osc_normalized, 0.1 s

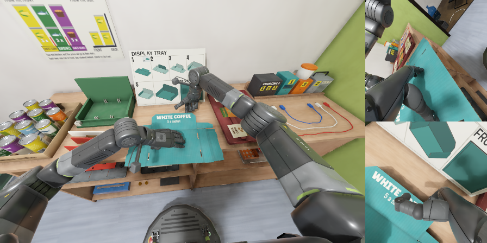R 573 -82 22, -58 7 -81, 82 10 -57, 5, tips 85 30 75, 20 56 127, 6 44 74, -10 40 66, -21 39 60. L 396 36 9, 32 1 -95, -4 100 -1, 96, tips 12 19 120, 22 -119 118, 2 -124 123, -14 -118 118, -31 -112 97. Base. Head -5 44. Camera 107 -7 497, 67 -6 -74, -9 -100 1

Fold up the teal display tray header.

[-0.010, 0.004, 0.025, 0.000, 0.000, 0.000, 0.89, 0.000, 0.000, 0.000, 0.006, 0.027, 0.005, 0.000, 0.000, 0.000, 0.000, 0.000, 0.000, 0.000, 0.000, 0.000, 0.000, 0.000, 0.000, 0.000, 0.000, 0.000, -1.00, 0.000, 0.000, 0.000, 0.000, 0.000, 0.000, 0.000, 0.000, 0.000, 0.000, 0.000, 0.000, 0.000, 0.000, 0.000, 0.000, 0.000, 0.000, 0.000, 0.000]
